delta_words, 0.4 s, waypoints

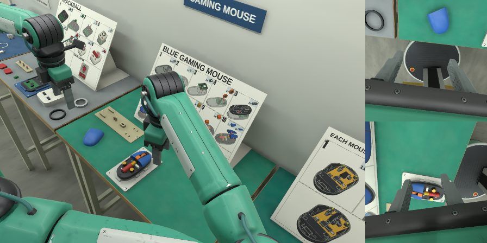R -19 531 457, 0 100 1, -35 0 -94, 49. L -326 496 626, 0 100 0, 71 0 -71, 77. Camera 1478, 5 67 74, 100 -7 0

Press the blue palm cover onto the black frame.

R right 35 up 25 near 43 ccw 17 open 10 L right 0 tipaway 0
